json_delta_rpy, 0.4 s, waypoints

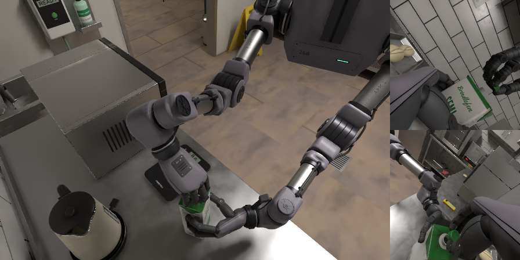R 673 -172 260, 1 0 -100, 21 98 0, 19, tips 14 31 124, 22 63 125, 5 66 126, -12 58 122, -31 60 109. L 677 -164 169, -2 -99 13, -100 2 0, 68, tips 16 -3 124, 24 -85 125, 5 -86 125, -14 -86 122, -36 -83 109. Base. Camera 912 -1 812, -56 -37 -74, -50 87 -5

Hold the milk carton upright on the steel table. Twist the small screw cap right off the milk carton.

{"right": {"position": {"x": -25.1, "y": -5.0, "z": 14.1}, "rotation": {"roll": -0.2, "pitch": 0.4, "yaw": -17.7}, "grip": 0.04, "thumb": {"thumb_x": 2.9, "thumb_y": 21.0, "thumb_z": -7.0}, "index": {"index_x": -1.0, "index_y": -10.1, "index_z": -3.1}, "middle": {"middle_x": 0.0, "middle_y": -11.0, "middle_z": -4.0}, "ring": {"ring_x": -0.1, "ring_y": -0.3, "ring_z": 0.0}, "little": {"little_x": -0.4, "little_y": -0.1, "little_z": 0.0}}, "left": {"position": {"x": 0.4, "y": -0.2, "z": 0.1}, "rotation": {"roll": -0.1, "pitch": 0.2, "yaw": -0.1}, "grip": 0.89, "thumb": {"thumb_x": 0.0, "thumb_y": 8.5, "thumb_z": -0.1}, "index": {"index_x": 1.2, "index_y": -11.6, "index_z": 0.0}, "middle": {"middle_x": 0.0, "middle_y": -11.5, "middle_z": 0.0}, "ring": {"ring_x": -1.1, "ring_y": -11.7, "ring_z": 0.1}, "little": {"little_x": -2.5, "little_y": -11.3, "little_z": -2.3}}}
